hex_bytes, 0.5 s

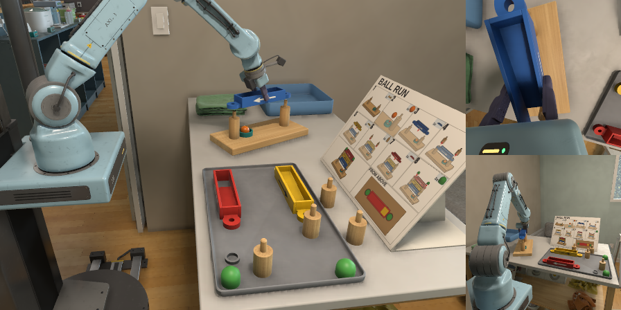R 108 336 1127, 37 90 23, 54 0 -84, 49. Base. Camera 496, 0 44 90, 100 0 0

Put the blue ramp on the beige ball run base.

7EF82C87780080080072E800800800
